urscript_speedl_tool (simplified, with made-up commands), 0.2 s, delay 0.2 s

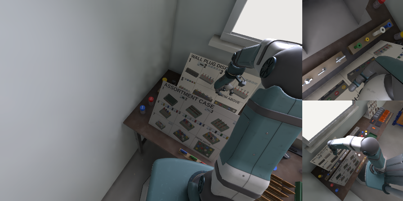R 416 592 463, 59 79 -15, -72 60 35, 17, tips 15 25 125, 15 70 126, 7 43 74. Base. Camera 789, 0 82 58, 100 0 0

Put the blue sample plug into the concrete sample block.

speedl(in_tool([-0.054, 0.158, -0.083, -0.10, -0.39, -1.09]), a=5)
rq_move(209)
set_thumb([0.000, 0.000, 0.000])
set_index([0.000, 0.000, 0.000])
set_middle([0.000, 0.000, 0.000])
set_base([0.000, 0.000, 0.00])
